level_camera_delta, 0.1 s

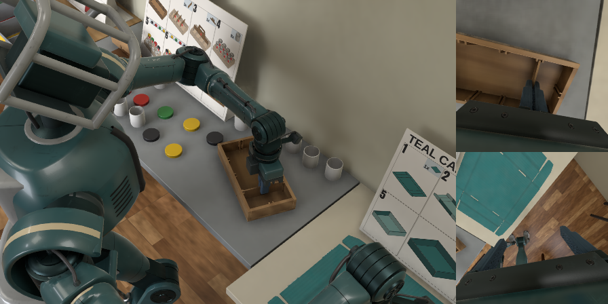R 201 861 399, 0 100 0, 8 0 -100, 110. L 97 1088 906, 0 100 0, 32 0 -95, 2. Base. Camera 1124, 1 73 69, 100 -1 0

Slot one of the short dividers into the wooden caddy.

L500503500500500500498 B500500500
